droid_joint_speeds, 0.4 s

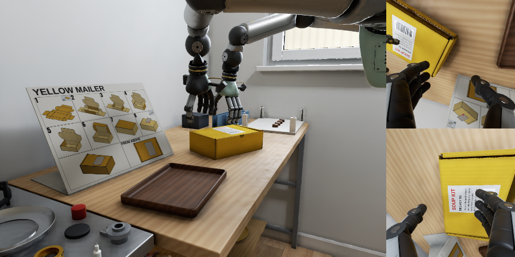R joints 104 -4 -118 69 -65 14 -6, 620 43 968, 17 -1 -98, -98 14 -17, 92, tips 0 -56 145, 23 54 147, 0 54 147, -23 54 147. L joints 93 55 -92 104 -73 1 63, 572 244 1000, 20 -22 -95, -20 94 -26, 78, tips 0 49 145, 23 -47 147, 0 -47 147, -23 -47 147. Torso joints 772. Base. Camera -53 911 1138, 68 -70 -20, -72 -70 -1

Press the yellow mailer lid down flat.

[-0.15, -0.22, -0.27, -0.70, 0.12, 0.29, -0.35, 0.26, 0.000, 0.000, 0.000, 0.000, 0.000, 0.000, 0.000, 0.000, 0.000, 0.000, 0.000, 0.000, 0.20, -0.83, -0.72, -0.95, 0.07, 0.58, -1.05, 0.37, 0.000, 0.000, 0.000, 0.000, 0.000, 0.000, 0.000, 0.000, 0.000, 0.000, 0.000, 0.000, 0.014, 0.000, 0.000, 0.000]
